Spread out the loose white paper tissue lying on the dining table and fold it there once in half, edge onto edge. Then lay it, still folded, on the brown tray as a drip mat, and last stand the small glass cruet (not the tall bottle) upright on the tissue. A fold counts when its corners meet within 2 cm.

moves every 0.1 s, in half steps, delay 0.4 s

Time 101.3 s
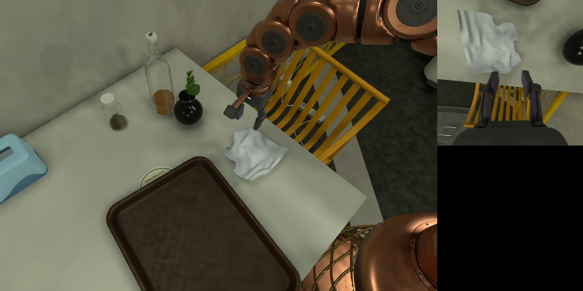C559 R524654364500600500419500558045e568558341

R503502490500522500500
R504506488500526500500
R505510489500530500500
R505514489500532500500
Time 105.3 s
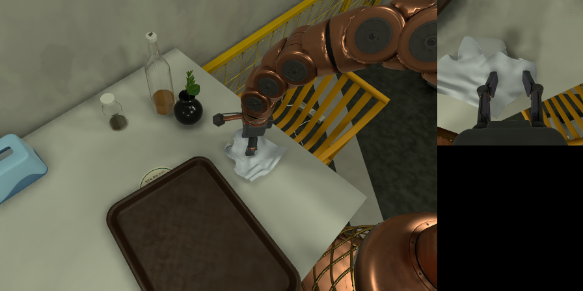C559 R527678360500600500488500599050e563569343

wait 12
R500508500500500500540
R500510500
R500514500
R500516500
R500516500
R500512500
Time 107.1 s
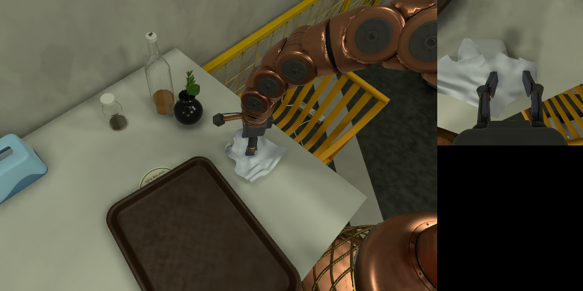C559 R527678360500600500488500599050e563570343

R503508500
hold
hold
R500502500500500500497
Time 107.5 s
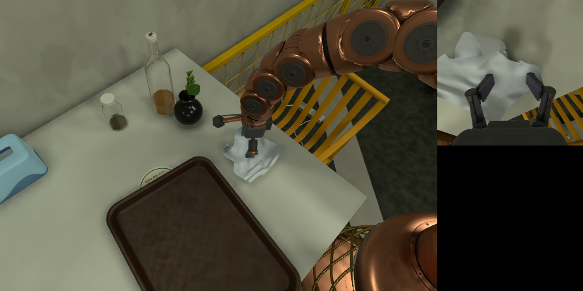C559 R527680361500600500488500599078e562571344

hold
R500502500498500499496
hold
R500504500
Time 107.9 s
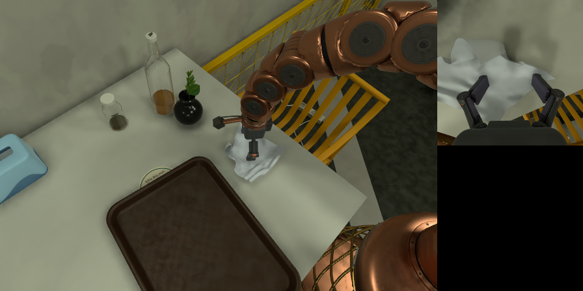C559 R527681360500600500488500599089e562571344

R500504500500500500500
hold
hold
hold
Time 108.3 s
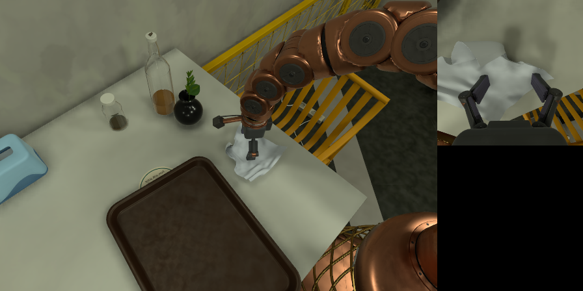C559 R527681361500600500489500599086e562571344

R501498498
R501490498
R500472500
R497458500
R498450499500506500503
R500450500500512500500
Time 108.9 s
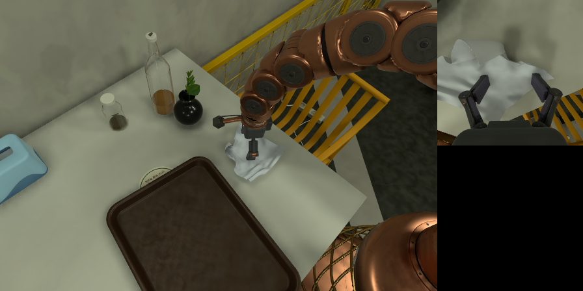C559 R527681360500600500489500599086e562571344

R503452500500520500500
R504456495498528499500
R506460492498532499500
R506466492500534500500
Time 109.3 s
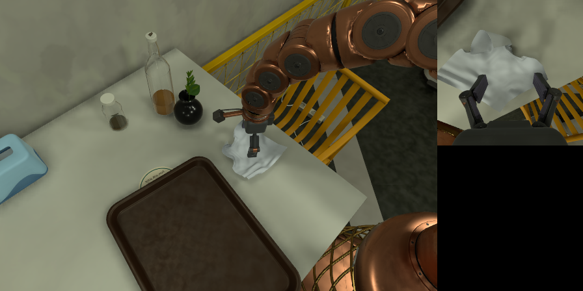C559 R527674360500600500489500599087e564566342

R505470489500534500500
R504474488498532499500
R504480491498532499500
R503484492500534500500
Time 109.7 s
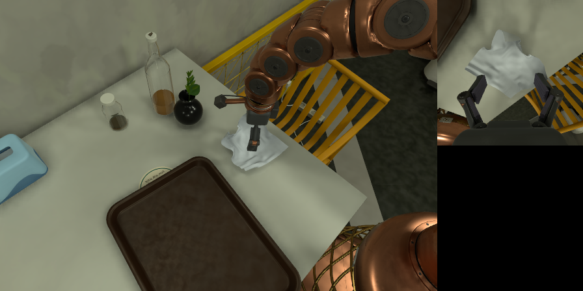C559 R528663359500600500509500600090e567559339

R503486492500534500500
R500488493500532500500
R500490493498532499500
R501490491498532499500
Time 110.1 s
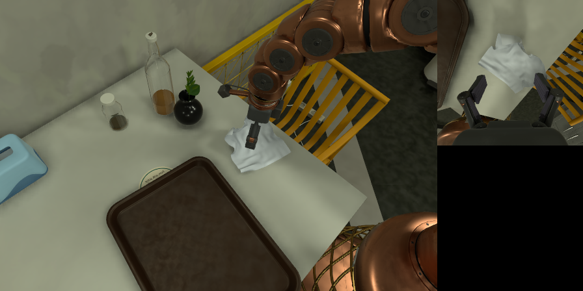C559 R529658357500600500533500595090e568555336

R501492491500532500500
R500494493500530500500
R499496494500526500500
R500498497500522500500
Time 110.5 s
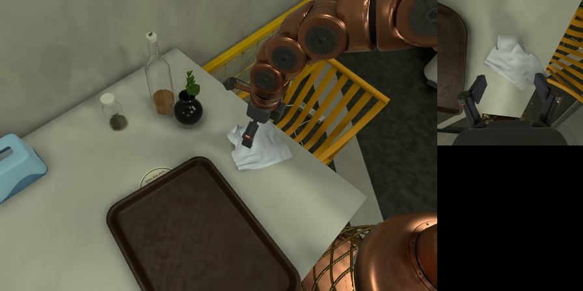C559 R529655356500600500555500584090e568552334

R500500497500516500500
R501502498500510500500
hold
R500500500
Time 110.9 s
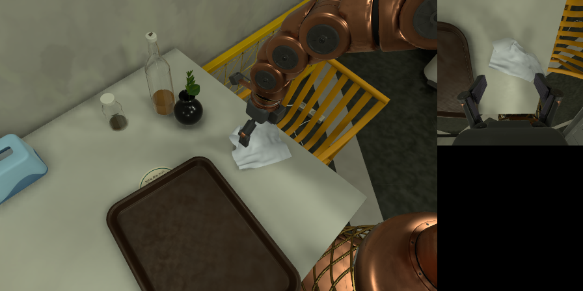C559 R529653354500600500572500570090e568550331

hold
hold
hold
hold
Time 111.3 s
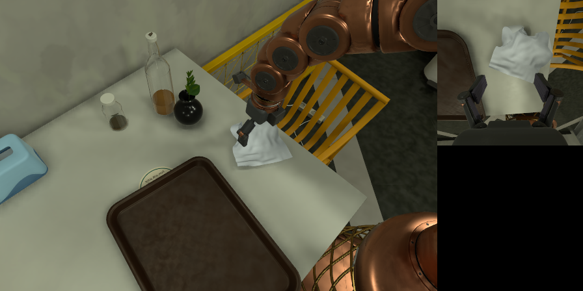C559 R529654354500600500577500563090e567550330

hold
hold
hold
hold
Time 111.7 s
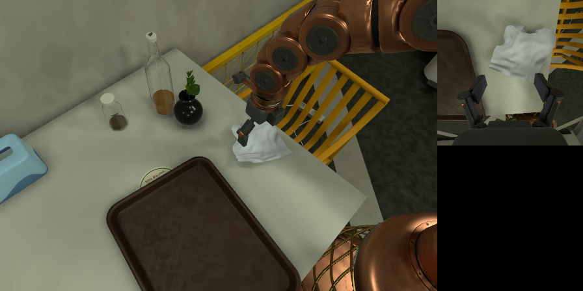C559 R529654354500600500577500564090e567550330

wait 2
R500500500500498500460
R500498500500496500460
R500500503500492500460
R501500506500486500460
R501502506500480500460
R499500504500476500460
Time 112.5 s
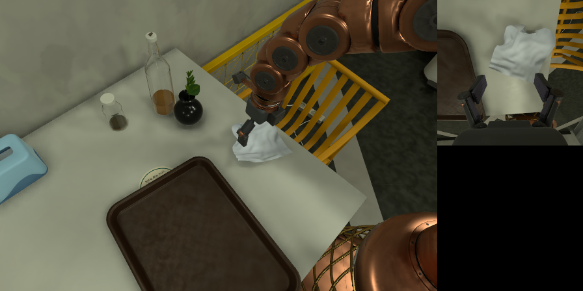C559 R529654354500600500577500564089e567550330

R498502506500472500460
R499502509500468500460
R500502510500466500466
R500500510500464500500
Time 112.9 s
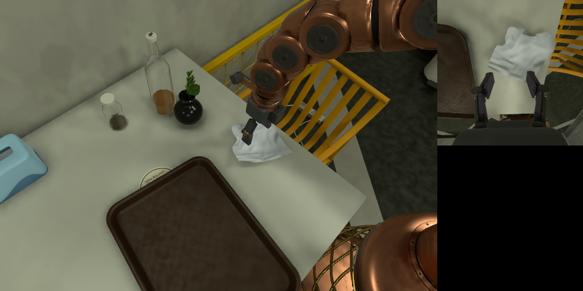C559 R529654354500600500570500571059e568551331

R500502510500462500500
R500504510500462500500
R499506509500464500500
R499504509500464500500
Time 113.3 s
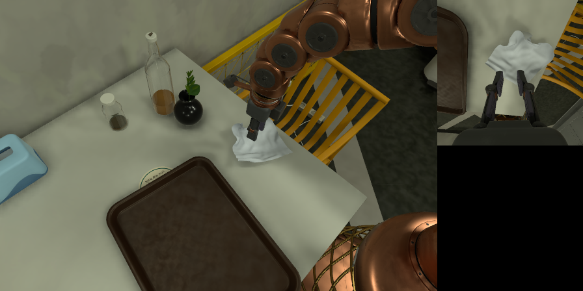C559 R529654356500600500553500585023e568552334

R499504509500462500500
R499504509500462500500
R499506509502464501500
R499504509502464501500
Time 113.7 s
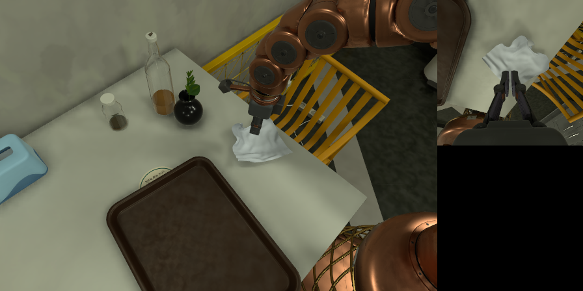C559 R529655358500600500528500596004e569553336

R499504509500464500500
R497506508500462500500
R497508508500462500500
R497510508502464501500
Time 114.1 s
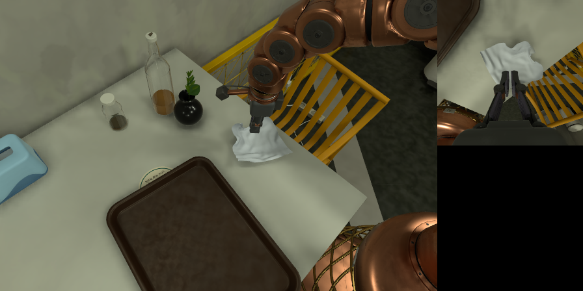C559 R529656360500600500500500600004e569555338

R497510508502464501500
R500510507500462500500
R499514509500462500500
R499518509500464500500
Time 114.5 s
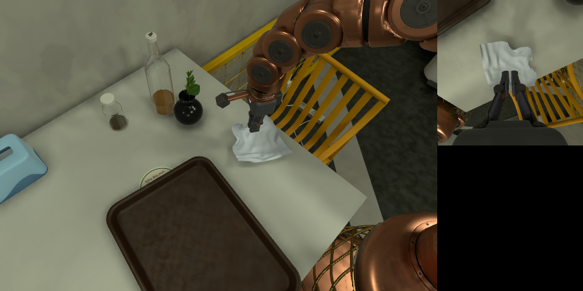C559 R528657362500600500473500596004e569557340

R497522508500464500500
R498526506500464500500
R498530506500462500500
R496532505502464501500
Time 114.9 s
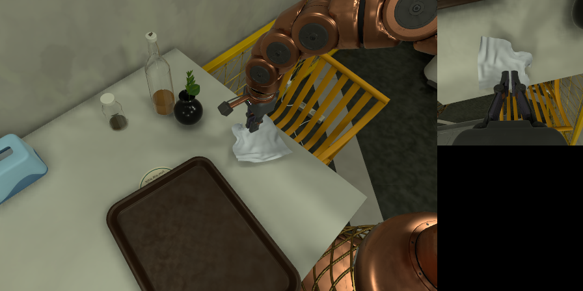C559 R528660363500600500448500585004e569559342

R496534505502474501500
R496534505500486500500
R495534504
R496534502
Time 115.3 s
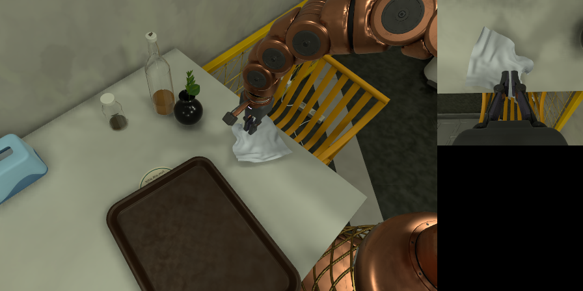C559 R527665365500600499427501568004e568564344

R499532502
R500526503
R498516503502500501500
R496508502
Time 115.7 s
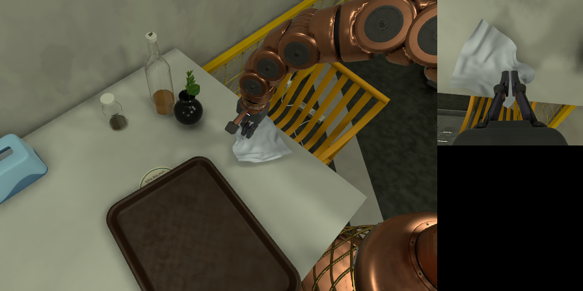C559 R526672366500600499419500558004e565569346

hold
R500504500
hold
hold
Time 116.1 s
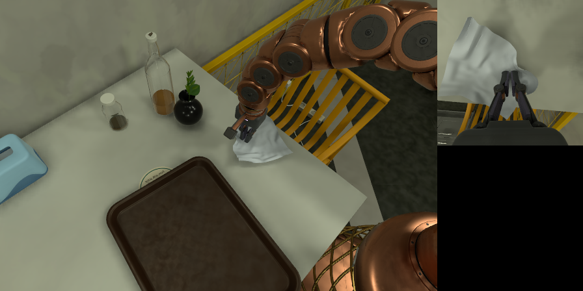C559 R526678366500600500419500558004e563573347

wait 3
R500504500500500500540
R500504500500500500540
R500504500500500500540
R500504500500500500540
R502504501500500500540
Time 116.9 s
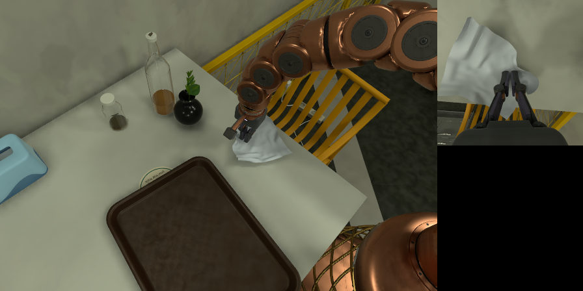C559 R525678366500600500419500558004e563573347

R502504501500500500540
R500504500500500500540
R500502500500500500540
R500500500500500500535
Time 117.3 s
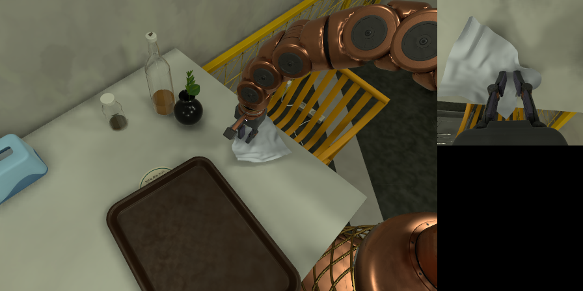C559 R525678366500600500418500558025e563573347

hold
hold
hold
hold
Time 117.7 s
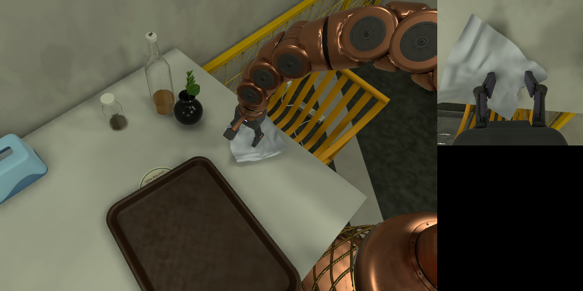C559 R525678367500600500418500558063e563573347

hold
hold
R500502500
hold
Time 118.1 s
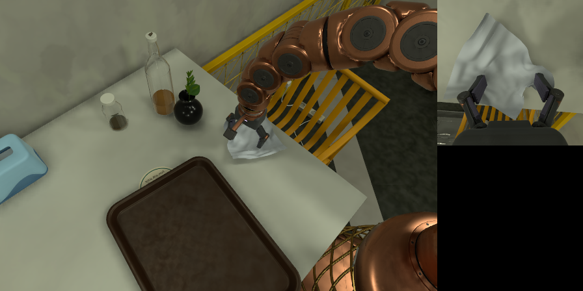C559 R525678367500600500418500558090e563573347

R500504500
R502504501
R502506501
R500508500
R500510500
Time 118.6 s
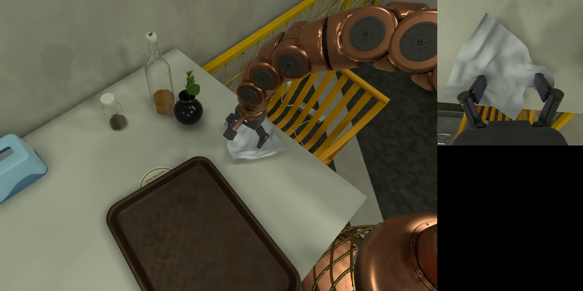C559 R525679367500600500418500558090e563573347

R500510500
R502506501
hold
hold
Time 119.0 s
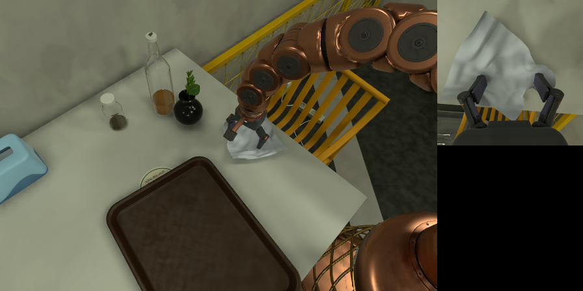C559 R525680367500600500418500558090e563574347

hold
hold
hold
R501504498500504500500
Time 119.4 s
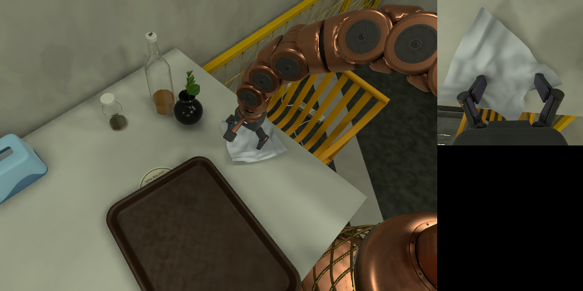C559 R525681367500600500418500558090e562575347

R502506497500508500500
R506506492500516500500
R510506490500522500500
R511504488500528500500
R511504485498532499500e508500499
R510504483498532499500
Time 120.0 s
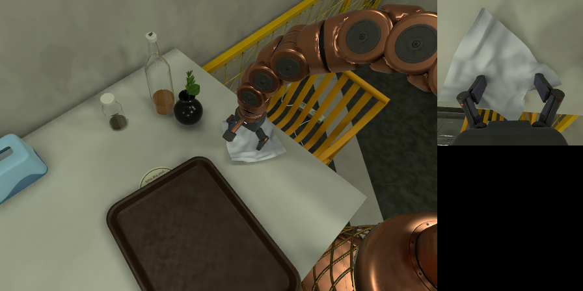C559 R526681366500600500421500561091e562574347

R510506483498532499500
R512506484500534500500
R514504483500534500500
R514504483498534499500
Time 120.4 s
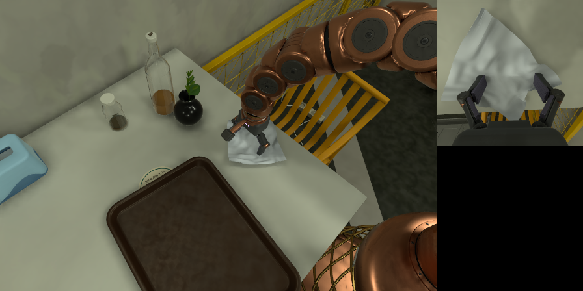C559 R528681363500600500435500576090e564573346

R513504485498534499500
R512506484498532499500
R513506482497532500500
R512506484499534502500
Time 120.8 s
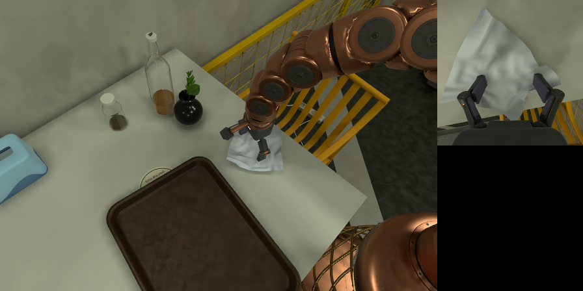C559 R530681360500600501455499589090e565571345

R512504484500534500500
R511504485498530499500
R509504487498526499500
R507504490498518499500
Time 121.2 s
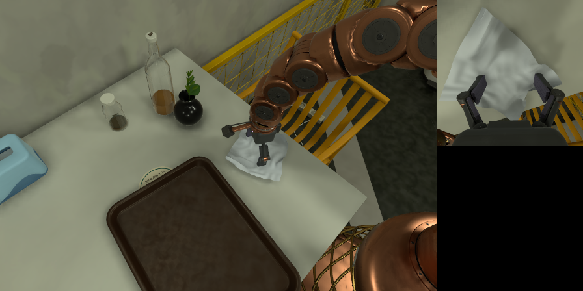C559 R533681357500600500477499597091e565569343

R505504494497512500500
R502504497
hold
hold
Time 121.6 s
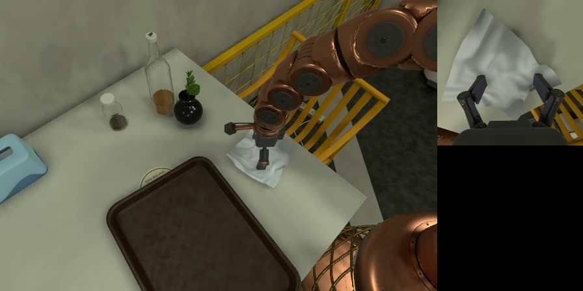C559 R535681354500600501497499600090e565568341

hold
hold
hold
hold
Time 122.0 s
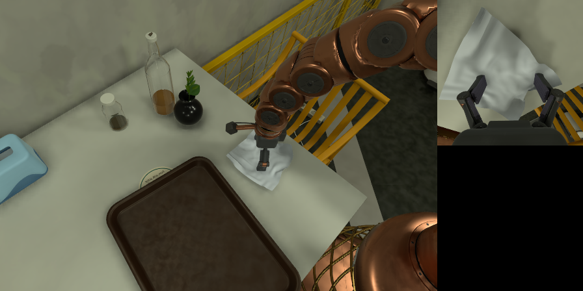C559 R535681354500600500501500600091e566567340

hold
R498500499
R497494500
R499482502
R499470502
R500462500
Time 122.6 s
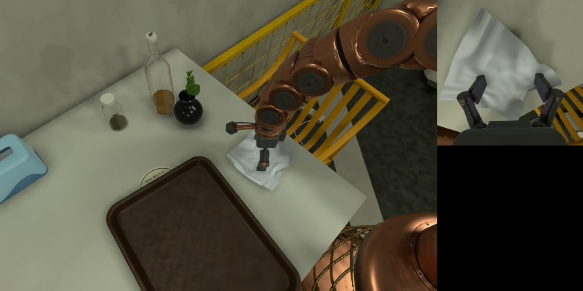C559 R535681354500600500501500600091e566567340

R501460498
R501458498
R500458500
R501460498
